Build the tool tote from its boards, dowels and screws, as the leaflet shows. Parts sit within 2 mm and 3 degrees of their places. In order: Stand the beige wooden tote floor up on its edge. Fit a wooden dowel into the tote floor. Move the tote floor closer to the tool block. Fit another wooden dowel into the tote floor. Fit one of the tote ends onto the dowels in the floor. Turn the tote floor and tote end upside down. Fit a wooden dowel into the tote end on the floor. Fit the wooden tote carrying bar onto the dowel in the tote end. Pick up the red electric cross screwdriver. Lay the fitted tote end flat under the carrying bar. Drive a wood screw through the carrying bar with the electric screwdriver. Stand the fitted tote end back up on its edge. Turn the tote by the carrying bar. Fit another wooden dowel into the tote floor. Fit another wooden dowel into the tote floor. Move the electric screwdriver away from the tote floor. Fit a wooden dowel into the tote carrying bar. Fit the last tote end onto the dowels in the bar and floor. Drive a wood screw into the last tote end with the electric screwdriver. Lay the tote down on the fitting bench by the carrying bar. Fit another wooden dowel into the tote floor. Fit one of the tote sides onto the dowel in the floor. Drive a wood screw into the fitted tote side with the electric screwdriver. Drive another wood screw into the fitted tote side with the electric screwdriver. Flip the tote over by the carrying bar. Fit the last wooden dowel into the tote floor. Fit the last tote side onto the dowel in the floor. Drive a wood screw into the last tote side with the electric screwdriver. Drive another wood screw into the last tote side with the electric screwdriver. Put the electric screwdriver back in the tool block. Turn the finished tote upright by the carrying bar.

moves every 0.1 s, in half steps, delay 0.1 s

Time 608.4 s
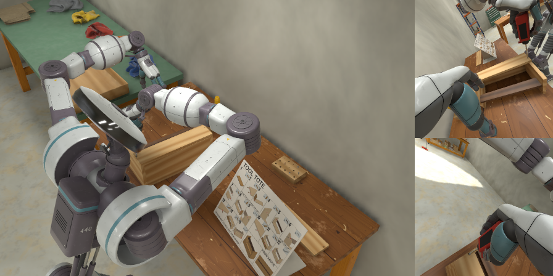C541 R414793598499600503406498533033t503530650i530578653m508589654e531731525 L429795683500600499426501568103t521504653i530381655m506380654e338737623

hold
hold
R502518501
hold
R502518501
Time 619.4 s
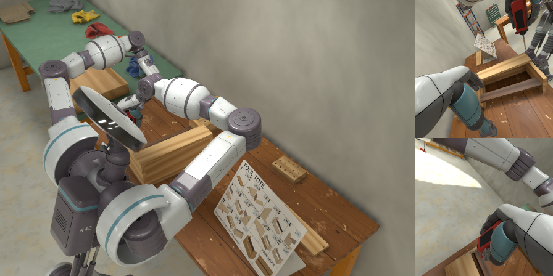C541 R416780598499600501406499535033t504530650i530580653m507589655e532726523 L429795683500600499427501568103t521504653i530381655m506380654e338736623

R609470501500512500500e556490442
R616474501500514500500e555494439
R615476503500514500500e555498436
R613480502498514499500t513544484i499475490m500480493e550504440
R613484502498514499500e544500441
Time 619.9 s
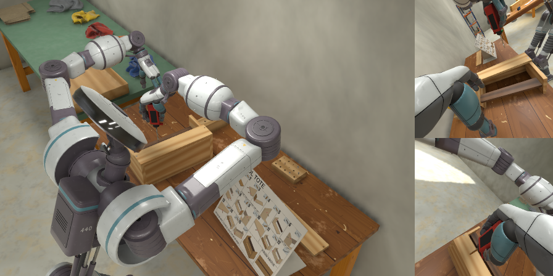C541 R443772599499600502411498545033t502531650i530579653m507589655e547724507 L429795683500600499427501568103t521504653i530381655m506380654e338736623

R615492503498514499500e542502439
R618500503500514500500e540512443
R616512501500514500500e536520447
R615518503500514497500e533518449
R612524503500512497500e529516451
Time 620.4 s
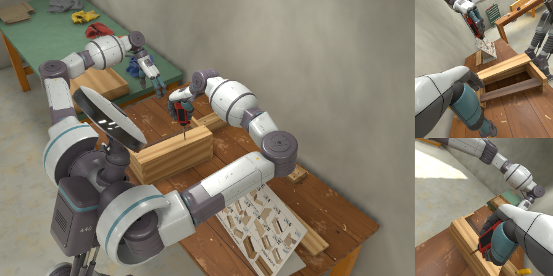C541 R473771599498600501417498556032t500531649i531578653m508589655e558727492 L429795683500600499426501568103t521504653i530381655m506380654e338737623

R610530502500512497500e527522453
R610530502500514500500e524524458
R610530502500514500500e522522457
R612530503501514498500e519520461
R612532503500514497500e516522465
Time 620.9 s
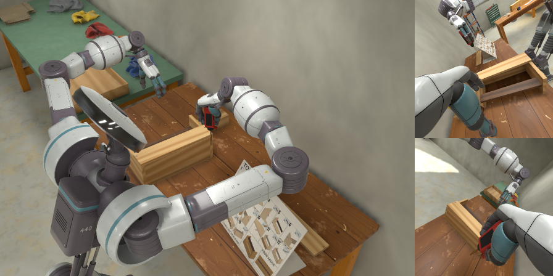C541 R502779600499600501424498565032t500531649i531578653m508589655e564733480 L429795683500600499426501568103t521504653i530381655m506380654e338737623

R610532502500512497500e513522472
R610530502501512498500e512520474
R610532502501514498500e511520476
R612530503501514498500e508518479
R610532502500514497500e505518486
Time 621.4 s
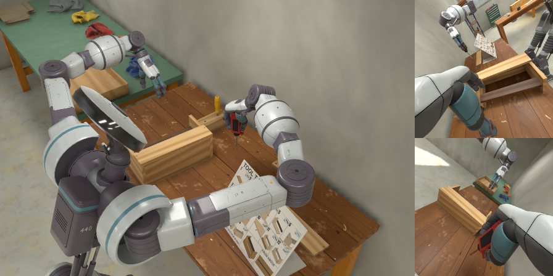C541 R530787601499600501432499574031t500531649i531578653m508589655e568739473 L429795683500600499426501568103t521504653i530381655m506380654e338737623

R610532502500514497500e504518491
R610530502501514498500e504518495
R610530502501514498500t517544485e502520497
R610528502501514498500e499516504
R610530502500514497500e496516512
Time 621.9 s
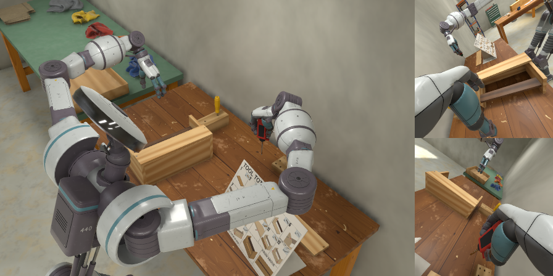C541 R559796602500600501442499581031t500531649i531578653m508589655e569744470 L429795683500600499426501568103t521504653i530381655m506380654e338737623

R612528503500514497500e494516518
R612530503500512497500e491516526
R611526505500512497500e488514533
R607518507500514497500e484510538
R591520505501512498500e483512540
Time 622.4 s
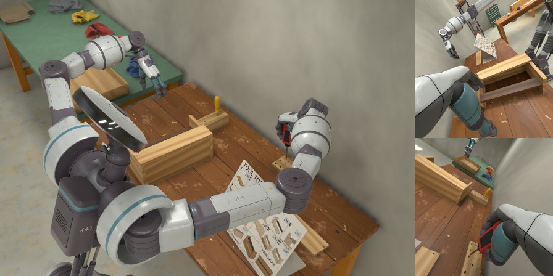C541 R588804602500600501451499587032t500531649i531578653m508589655e567749476 L429795683500600499426501568103t521504653i530381655m506380654e338736623

R569526504501508496500e484512535
R542532504501504496500e488514526
R523540502500504497500e492518517
R508544503e494522508
R502542501e495520504
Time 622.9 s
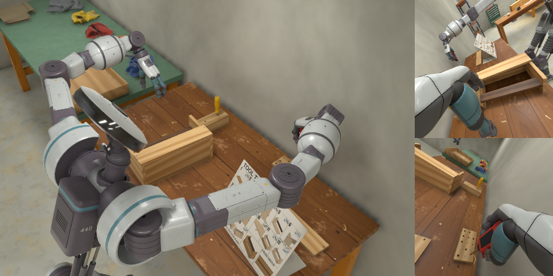C541 R604813603500600501458499591032t500531649i531578653m508589655e563755485 L429795683500600499426501568103t521504653i530381655m506380654e338737623

R497540500e496520502
R500532500e497516500
R500520500
R500506500
hold
